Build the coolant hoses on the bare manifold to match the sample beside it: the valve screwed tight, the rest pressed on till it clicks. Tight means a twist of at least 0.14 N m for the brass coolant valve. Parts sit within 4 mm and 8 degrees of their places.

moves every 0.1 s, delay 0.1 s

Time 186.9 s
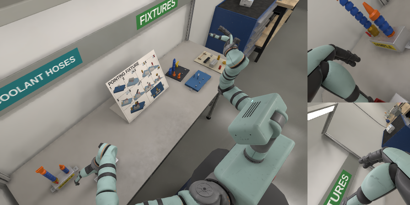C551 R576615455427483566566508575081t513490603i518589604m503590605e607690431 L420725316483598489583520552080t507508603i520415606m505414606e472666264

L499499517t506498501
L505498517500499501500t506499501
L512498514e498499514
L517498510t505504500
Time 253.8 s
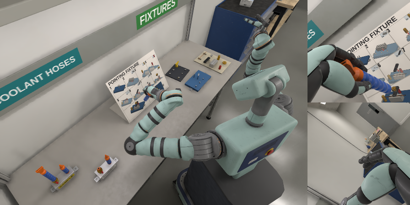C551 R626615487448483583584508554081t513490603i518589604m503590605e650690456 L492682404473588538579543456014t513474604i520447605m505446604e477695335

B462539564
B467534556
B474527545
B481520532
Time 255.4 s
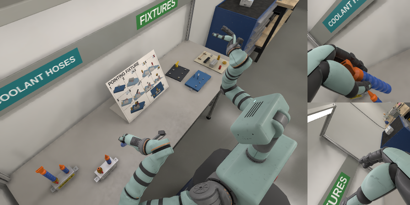C551 R580616456428483567567508574081t513490603i518589604m503590605e611690431 L472682341464588529587543478014t513474604i520447605m505446604e475695271

L487490493497501496500e500497496
L475494490494502494500e502504493
L464501486491503491500e504509490
L459505484490503489500e503503487
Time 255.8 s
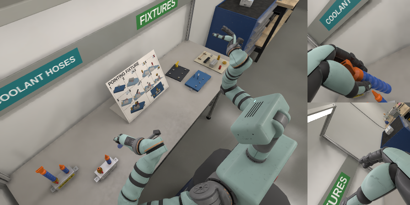C551 R581616455428483567567508574081t513490603i518589604m503590605e611690431 L466680338470592525589536474014t513474604i520447605m505446604e475695268

L458506483489503489500e501493485
L457505483489503490500t503483494e500487486
L458505483490503490500
L463513485491502491500
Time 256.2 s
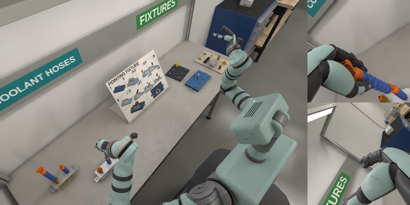C551 R580615456428483567567508574081t513490603i518589604m503590605e611690431 L447683331488599511592515465014t513474604i520447605m505446604e476692262

L470522489493502493500
L482524493495501496500
L494521497e504519505
L500511499
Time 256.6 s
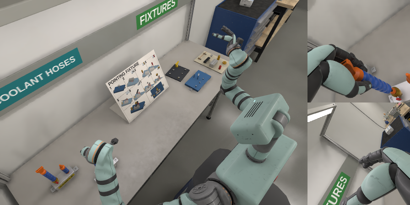C551 R580616456428483567567508574081t513490603i518589604m503590605e611690431 L434692325500600500592500461014t514474604i520447605m505446604e476696263

hold
hold
hold
L502499500
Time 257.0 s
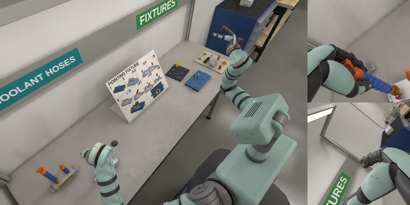C551 R580615455428483567567508574081t513490603i518589604m503590605e611690431 L433695325500600500592500462014t514474604i520447605m505446604e477699264

hold
L502501500500502500500t502475490i497514495m499511496
L502506500501504501500t503474489i497515494m499512495
L501509500502504501500t503473488i497516494
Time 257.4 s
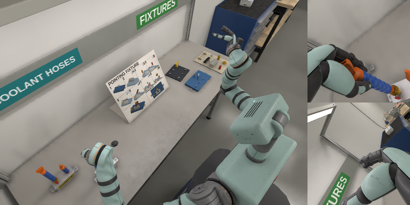C551 R580616456428483567567508574081t513490603i518589604m503590605e611690431 L434696325500600500592500460013t513473604i520447605m505447604e477700264

L501509499m500512495
L501508499
L502507500
L502504500
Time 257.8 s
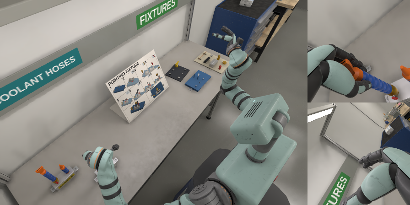C551 R580615455428483567567508574081t513490603i518589604m503590605e611690431 L433701325499600502590501457013t513473604i520447605m505447605e480705264

hold
hold
L501504500
L501508500e504510504
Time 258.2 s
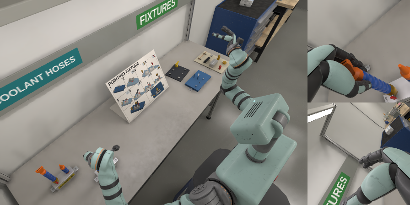C551 R580615455428483567567508574081t513490603i518589604m503590605e611690431 L434702325499600502590502457013t513473604i519447605m505447605e480706263

L501511499e505512505
L500515499e506512502
L499515500t503473487i498515494
hold
